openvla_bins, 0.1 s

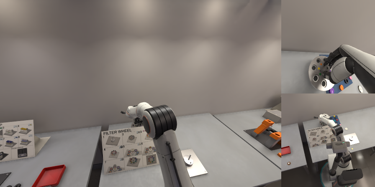R -22 314 956, 0 89 46, 47 -41 79, 17, tips 21 44 176, 34 83 178, 9 82 178, -15 61 79, -31 59 72. Base. Camera 818, 0 -88 -47

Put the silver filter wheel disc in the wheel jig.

147 124 125 129 116 122 5 128 128 128 128 128 128 128 128 128 128 128 128 128 128 128 128 128 128
